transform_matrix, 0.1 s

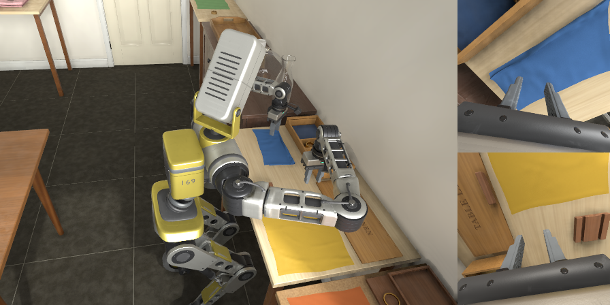R 390 -103 120, 0 0 -100, -100 10 0, 36. L 408 274 65, 0 0 -100, -78 -63 0, 40. Base. Camera -198 -786 936, 26 71 -65, 95 -29 6
right matrix: -0.098 -0.995 0.003 0.390 -0.995 0.098 0.001 -0.103 -0.001 -0.003 -1.000 0.120; gripper: 0.036
left matrix: 0.629 -0.778 0.003 0.408 -0.778 -0.629 0.004 0.274 -0.001 -0.005 -1.000 0.065; gripper: 0.040
base: 0.000 0.000 0.000

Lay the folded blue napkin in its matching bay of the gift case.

right matrix: -0.090 -0.996 0.003 0.378 -0.996 0.090 0.001 -0.156 -0.001 -0.003 -1.000 0.130
left matrix: 0.748 -0.663 0.003 0.403 -0.663 -0.748 0.004 0.266 -0.001 -0.005 -1.000 0.061
